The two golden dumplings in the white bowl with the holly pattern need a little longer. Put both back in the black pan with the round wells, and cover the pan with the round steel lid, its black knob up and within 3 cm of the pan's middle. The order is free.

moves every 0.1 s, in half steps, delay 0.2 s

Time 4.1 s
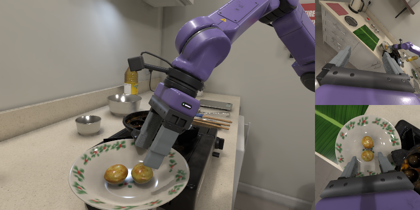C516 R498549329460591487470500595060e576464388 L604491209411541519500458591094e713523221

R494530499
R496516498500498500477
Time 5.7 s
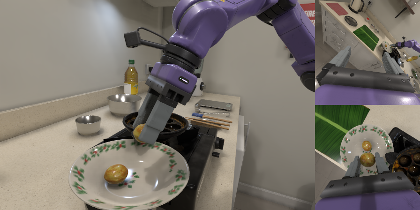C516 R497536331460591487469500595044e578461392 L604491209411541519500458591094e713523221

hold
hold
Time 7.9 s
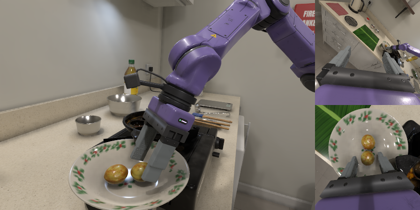C516 R497555329461591483460500592060e573468390 L604491209411541519500458591094e713523221

R500498500
R500496500
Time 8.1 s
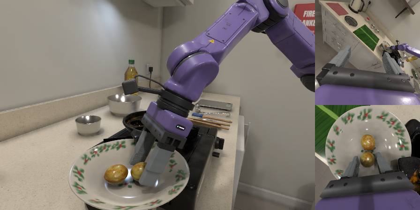C516 R497556329461591483460500592037e573468390 L604491209411541519500458591094e713523221

R500492500
R501476503
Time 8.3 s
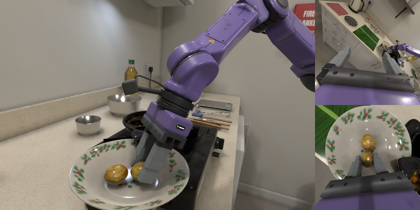C516 R497556329461591483460500592036e573468390 L604491209411541519500458591094e713523221

R501456503
R501432507
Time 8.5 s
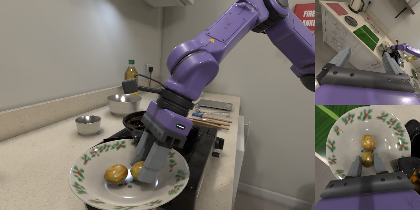C516 R497555329461591483460500592036e573468390 L604491209411541519500458591094e713523221

R502418510e523468516
R501418513e523468516
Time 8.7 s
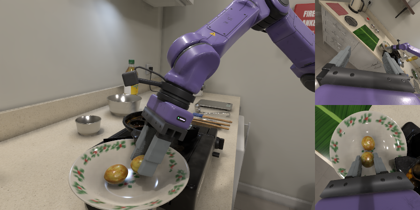C516 R497549329461591483460500592036e574466392 L604491209411541519500458591094e713523221

R502432512
R501458509
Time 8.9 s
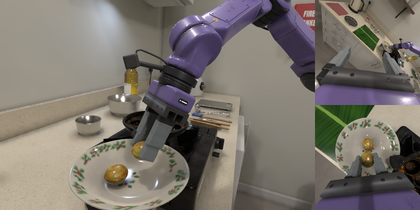C516 R497542331461591483460500592036e576463393 L604491209411541519500458591094e713523221

hold
hold
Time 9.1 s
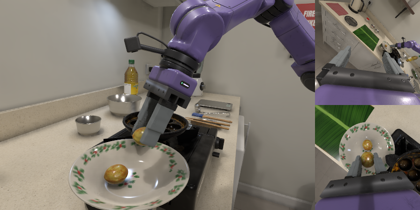C516 R497537331461591483460500592036e578461395 L605491209411541519500458591094e713523221

hold
hold
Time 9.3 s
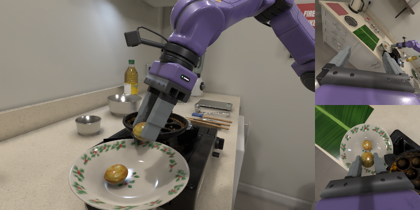C516 R497536332461591483460500592036e578461395 L604491209411541519500458591094e713523221

R497498523500508500500
R492498549500516500500
R486496585500528500500
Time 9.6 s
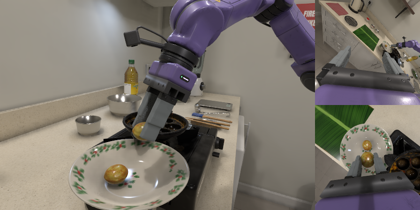C516 R497536332461591483460500592036e578461395 L604491209411541519500458591094e713523221

R482496608500536500500
R478494623500540500500e520482539
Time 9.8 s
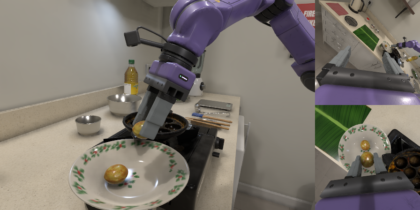C516 R496536337460591486465500594036e579460398 L604491209411541519500458591094e713523221

R478494630501542498500e519484536
R479496630501544498500e516488533
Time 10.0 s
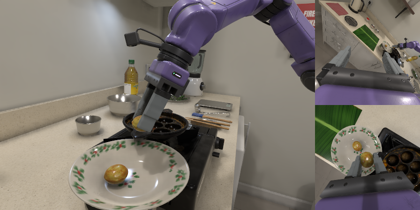C516 R495536347459591490477500597036e581458402 L604491209411541519500458591094e713523221

R479504626501542498500e513492531
R484526604500530500500
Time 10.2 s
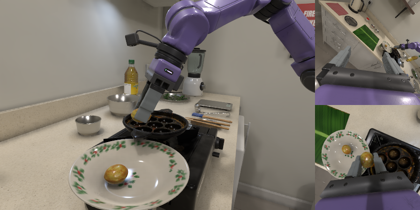C516 R493535358458591495489500599036e582457405 L604491209411541519500458591094e713523221

R487550577500518500500
R493558543
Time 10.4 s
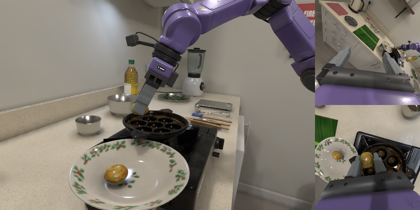C516 R491536369458591500502500600036e583457408 L604491209411541519500458591094e713523221

R497552518
R499534502
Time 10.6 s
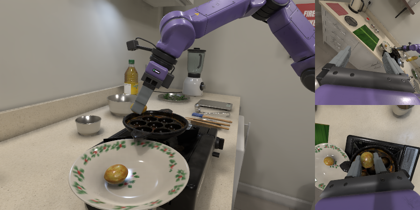C516 R490540376458591502507501600036e582458409 L605491209411541519500458591094e713523221

R501518498
hold
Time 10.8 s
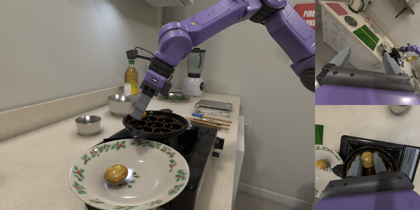C516 R490545377459591502507501600036e580459409 L604491209411541519500458591094e713523221

hold
hold
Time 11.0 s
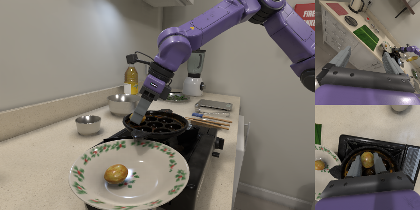C516 R490546377458591503507500600036e580460409 L604491209411541519500458591094e713523221

hold
hold
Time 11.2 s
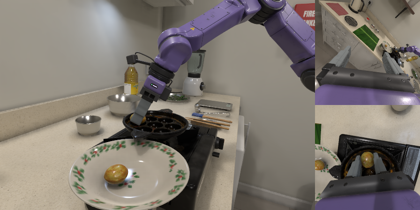C516 R490546377458591503507500600036e580460409 L604491209411541519500458591094e713523221

R500498500500500500514
hold
hold
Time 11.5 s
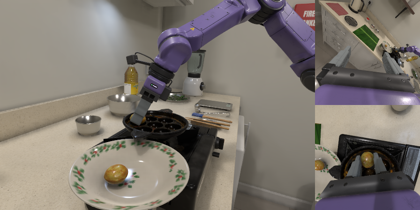C516 R490546377458591503507500600036e580460409 L604491209411541519500458591094e713523221

hold
R500496500
